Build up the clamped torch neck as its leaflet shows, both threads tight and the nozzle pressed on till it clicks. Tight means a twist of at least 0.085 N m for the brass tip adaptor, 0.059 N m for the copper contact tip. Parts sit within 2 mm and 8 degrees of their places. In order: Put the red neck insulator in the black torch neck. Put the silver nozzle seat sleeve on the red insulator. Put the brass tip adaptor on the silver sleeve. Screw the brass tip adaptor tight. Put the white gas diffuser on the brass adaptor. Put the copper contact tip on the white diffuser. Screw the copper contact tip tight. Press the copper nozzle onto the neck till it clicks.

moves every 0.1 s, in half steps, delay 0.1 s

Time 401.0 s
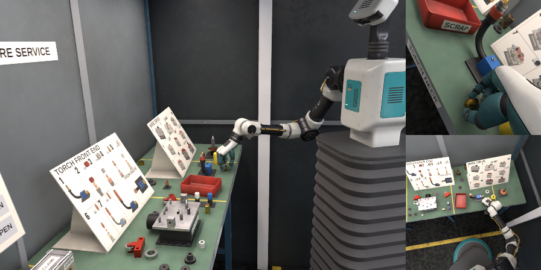C517 R522650613500600500406500465009t515529625i516563626m506543574r490540566l479539560e624608626

Ri500495500
Rt500501499
R499494498t500506497i501492497r500500499l500500499
R499476498t500512496i502487496m500500497r500500497l500500497
R501454497500498500500t501516495i503485494l501500497
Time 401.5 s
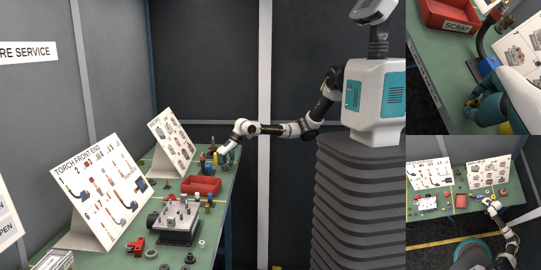C517 R522650613500600500407500464003t515533624i516558626m506543574r490540566l479539560e624608626

R500428496m501500497r500500497
R498410494500496500500m501500497r500500497l501501497
R491396488500492500500m500500497
R485396482500488500500t502515495i501487495m500500497r500500497
R475404473500480500500t503515495m500500497r500501497l500500498
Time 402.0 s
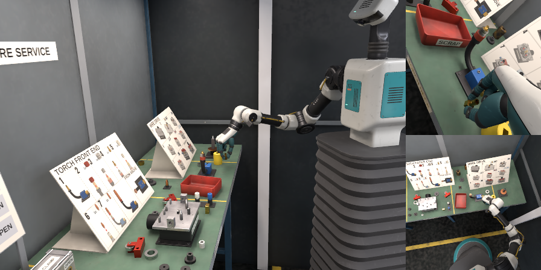C517 R522632612500600500408500461002t515534624i517557625m507544569r490540561l479540555e621600634

R465418466500472500500
R459440460499466498500m500500497r500501497l500500498
R458460459499464498500
R457472457500464500500
R458478459500464500500m500501498r500501499l500501499
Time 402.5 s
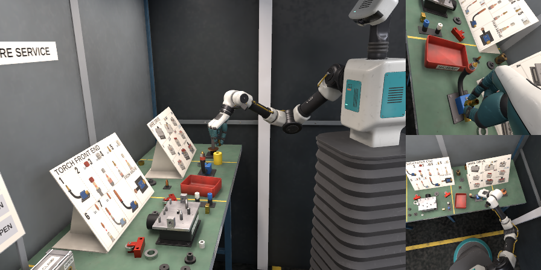C517 R513614604500600500420500440002t515534624i516557625m507544565r490541557l479540552e603599627

R458480459500464500500
R459478456500462500500
R460478458501464502500r499501499l500501499
R460480458501464502500
R463482461500466500500
